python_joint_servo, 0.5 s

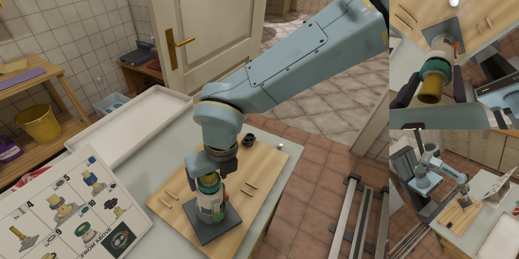R joints 17 35 35 102 -41 60 -136, 562 68 193, 0 0 -100, -50 -86 0, 67. Torso joints 555. Camera 411 306 603, 50 -54 -68, -79 -61 -9
arm.servo_j([0.289, 0.613, 0.611, 1.772, -0.720, 1.046, -2.378])
arm.gripper.move(0.067)
torso.move(0.555)

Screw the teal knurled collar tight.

arm.servo_j([0.288, 0.619, 0.618, 1.764, -0.728, 1.055, -2.410])
arm.gripper.move(0.027)
